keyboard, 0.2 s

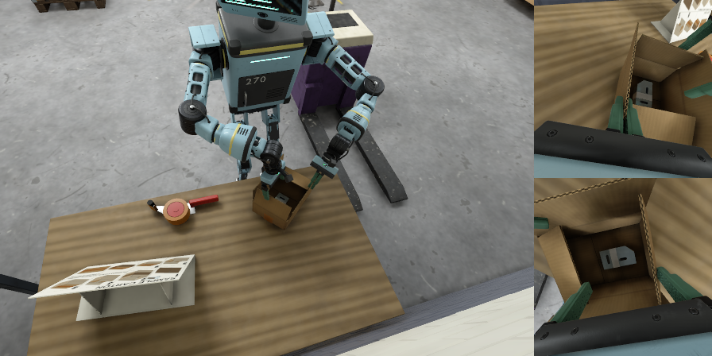R 83 938 550, 13 99 -9, -54 -1 -84, 110. L 246 957 572, -48 66 -58, -82 -11 56, 3. Base. Camera 1115, 5 84 53, 100 -5 0

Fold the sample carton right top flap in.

R> d12 f15 w17 L> x3
